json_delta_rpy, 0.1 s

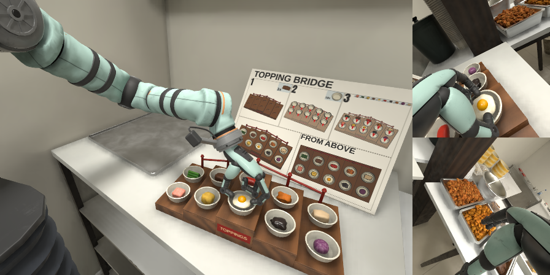R 390 -210 284, 0 0 -100, 100 0 0, 81, tips 13 -10 103, 18 89 104, 3 89 105. L 430 300 75, -4 -31 -95, -99 13 0, 20, tips 13 -16 91, 14 -61 92, 6 -38 54. Base. Camera 448 -19 394, -25 84 -48, 96 29 1

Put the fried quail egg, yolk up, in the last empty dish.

{"left": {"grip": 0.30, "index": {"index_x": 0.0, "index_y": -2.9, "index_z": 0.0}}}
